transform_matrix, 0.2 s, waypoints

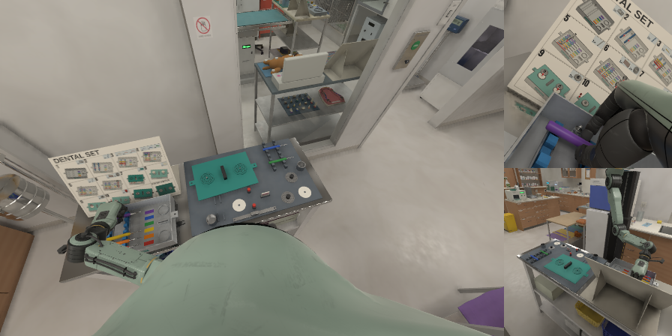R 459 544 901, 25 7 -97, 96 10 25, 0, tips 20 43 148, 22 70 150, 8 54 76, -13 52 67. Base. Camera 102 -8 1699, 57 -6 -82, -11 -99 0
matrix: -0.113 0.962 0.248 0.459 0.993 0.099 0.068 0.544 0.041 0.254 -0.966 0.901; gripper: 0.000; thumb: 0.020 0.043 0.148; index: 0.022 0.070 0.150; middle: 0.008 0.054 0.076; ring: -0.013 0.052 0.067
base: 0.000 0.000 0.000

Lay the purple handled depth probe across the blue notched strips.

matrix: -0.122 0.959 0.255 0.459 0.992 0.110 0.060 0.544 0.029 0.261 -0.965 0.893; thumb: 0.021 0.052 0.146; index: 0.022 0.062 0.148
